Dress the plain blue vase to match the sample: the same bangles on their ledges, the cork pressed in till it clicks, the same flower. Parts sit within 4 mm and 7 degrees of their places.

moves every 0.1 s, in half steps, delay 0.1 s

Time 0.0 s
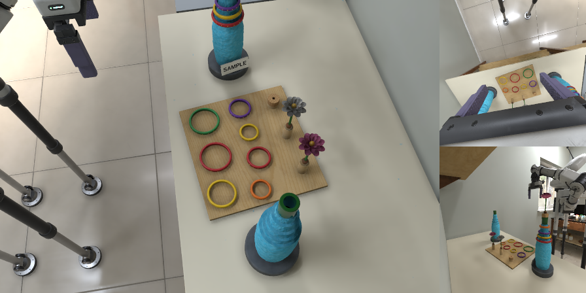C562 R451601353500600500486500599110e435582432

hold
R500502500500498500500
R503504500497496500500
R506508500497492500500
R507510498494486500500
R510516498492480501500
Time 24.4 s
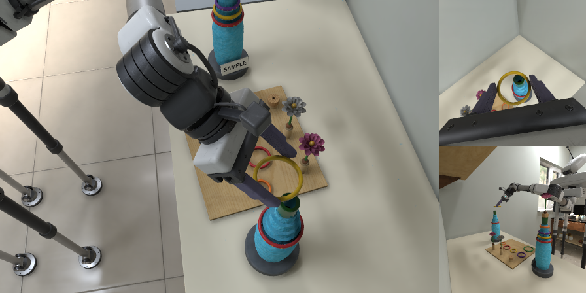C562 R522617301565571474463500407069e455593402

R520516477
R510528488
R505534494
R501540498498502499500
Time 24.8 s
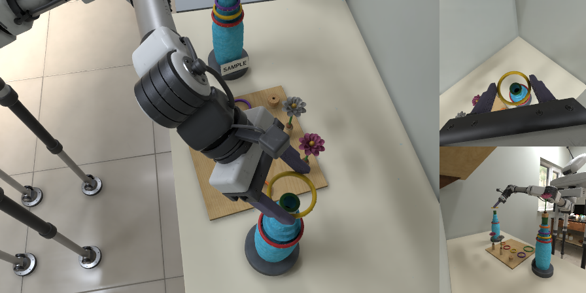C562 R526621297566571474463500407069e457595396

R500542500
R500542500
R500542500
R500542500
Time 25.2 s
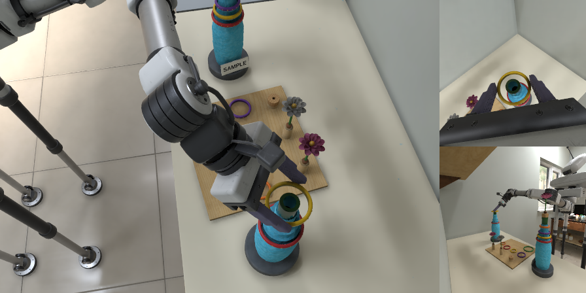C562 R526629297566570473462500407069e458599397

R500542500
R500542500
R500542500
R500538500
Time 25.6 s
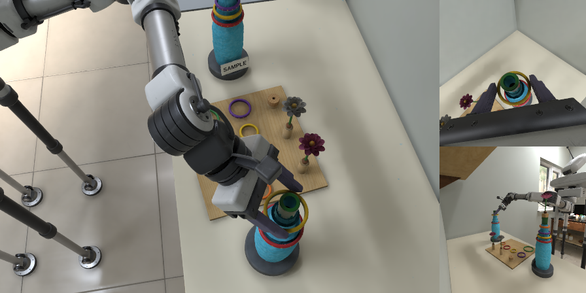C562 R526638297566570473462500407069e459603398

R500530500
R500522500
R500516500
hold
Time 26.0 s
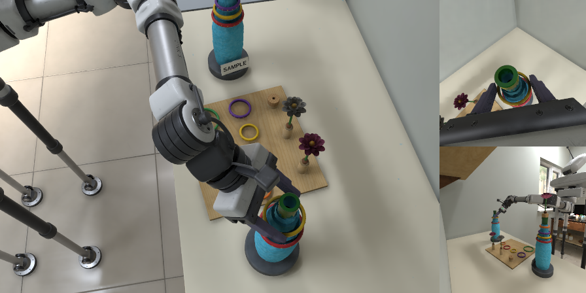C562 R526643297566570473463500407069e460606398

hold
hold
R500502500
R500506500
R500512500
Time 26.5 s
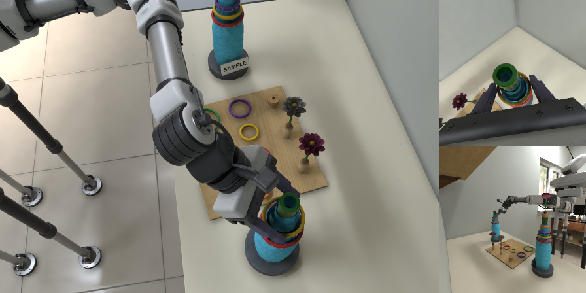C562 R526644297566570473462500407069e460606398

R500516500
R500520500
R500520500
R500518500
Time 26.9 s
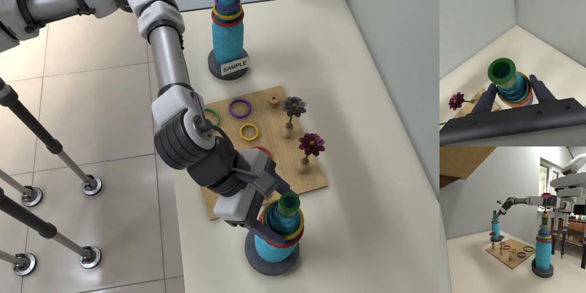C562 R526648297566570473462500407069e460608399

R500514500
R500510500
R500508500
hold
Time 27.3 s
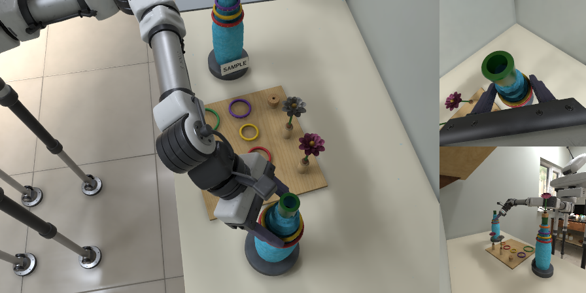C562 R526650297566570473462500407069e460609399

R500502500
hold
hold
R500500500502500501517
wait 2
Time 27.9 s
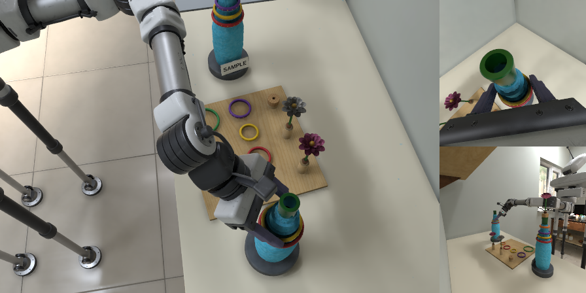C562 R526651297565571474462500407069e460610398

hold
hold
hold
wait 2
R495500503
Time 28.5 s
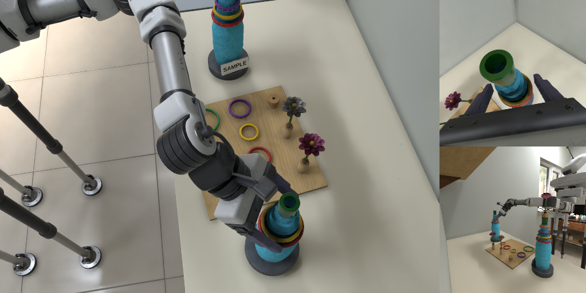C562 R526651297565571474462500407086e460610398

R488500505
R478498510
R468496512
R457496516
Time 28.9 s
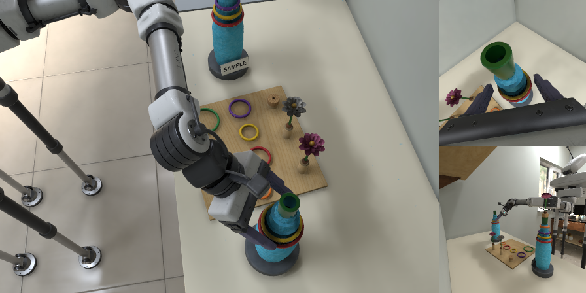C562 R523651298565571474463500407086e460609400

R452498519
R451500524500500500500
R457502529
R469508539500496500500
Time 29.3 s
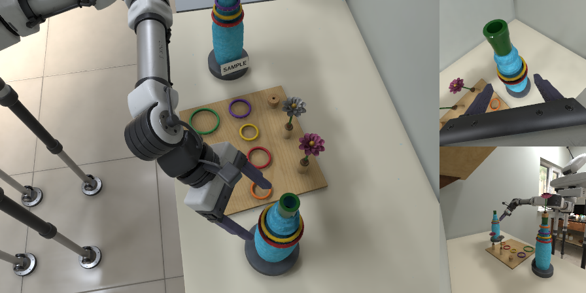C562 R514650302566571473462500407086e458608406

R483516554500494500497
R495526570500492500500
R501532582500490500500
R503536589500488500500e470510566
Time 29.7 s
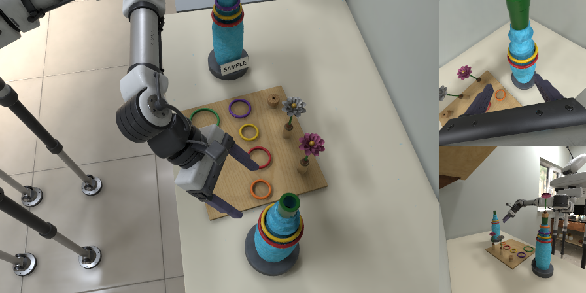C562 R511654314567570476467500406086e455609415

R503536592502488501497
R504536593502490501500
R501538593500490500500
R501538593500488500500
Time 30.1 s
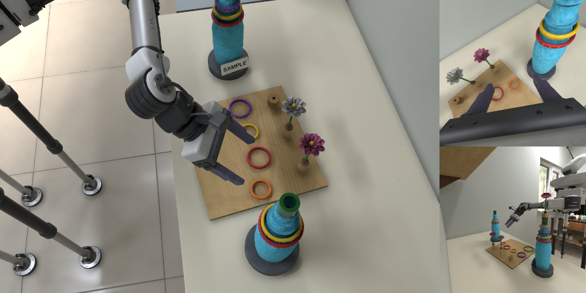C562 R511661333568571482474500404082e448612429

R501538593500488500497
R501538593500488500500e451512561
R501536593500490500500
R503534592502490501500
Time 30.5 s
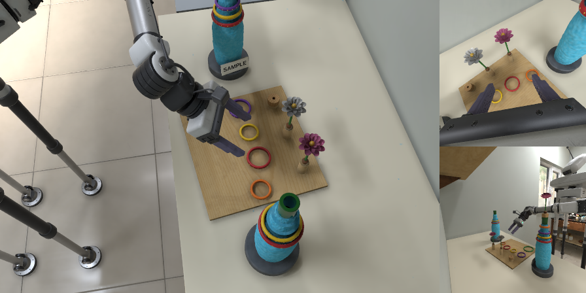C562 R511669352570570487482500402079e439616442

R502534586502490501497
R503532579500490500500
R503530576500490500500
R501528572500492500500e458512530
